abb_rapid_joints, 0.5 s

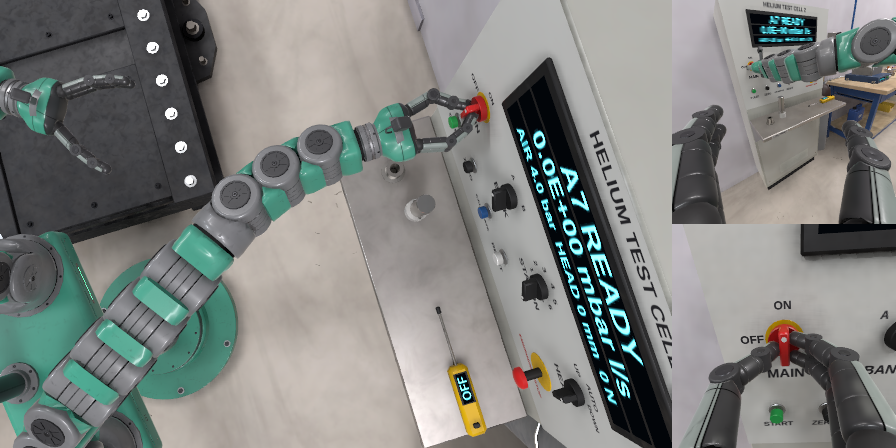R joints -41 19 11 10 63 -12 19, 987 49 1199, 99 -16 0, -16 -99 0, 7, tips 0 -12 146, 12 13 147, -12 13 147. L joints 60 2 25 36 40 19 -45, 462 299 1171, 75 -66 -7, -66 -74 -13, 126, tips 0 75 145, 12 -74 147, -12 -74 147. Camera 696 -81 2007, 3 7 -100, 90 -44 0
T_ROB_R: MoveAbsJ [-41.3,19.2,10.5,10.4,63.3,-12.1,18.5], vmax, fine, tool0;
T_ROB_R: g_MoveTo 7.2;
T_ROB_R: Set_thumb [0.0,-11.7,146.3];
T_ROB_R: Set_index [11.5,12.6,147.4];
T_ROB_R: Set_middle [-11.5,12.5,147.2];
T_ROB_L: MoveAbsJ [60.3,1.7,25.3,35.6,40.4,19.5,-45.3], vmax, fine, tool0;
T_ROB_L: g_MoveTo 126.1;
T_ROB_L: Set_thumb [0.0,75.2,145.4];
T_ROB_L: Set_index [11.5,-74.1,146.5];
T_ROB_L: Set_middle [-11.5,-74.1,146.5];

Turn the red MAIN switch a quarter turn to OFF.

T_ROB_R: MoveAbsJ [-35.3,19.1,6.2,10.9,68.1,-12.3,-15.5], vmax, fine, tool0;
T_ROB_R: g_MoveTo 0.0;
T_ROB_R: Set_thumb [0.0,17.0,128.3];
T_ROB_R: Set_index [11.5,-11.4,135.0];
T_ROB_R: Set_middle [-11.5,-10.6,135.3];
